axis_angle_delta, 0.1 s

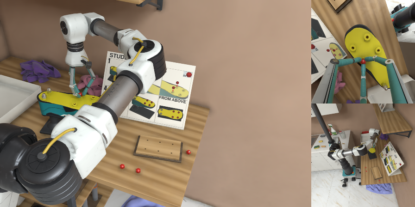R 564 46 183, 0 0 -100, -53 85 0, 13, tips 0 -12 198, 11 6 198, -11 8 199. Camera -238 -471 840, 78 19 -60, 29 -95 8

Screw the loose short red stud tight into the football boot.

position: 0.0 0.0 0.1; rotation: 0.00 0.00 -1.00 23.0; gripper: 1.6; thumb: 0.0 1.7 -0.6; index: -2.6 -0.9 -1.0; middle: 2.2 -1.8 -1.1
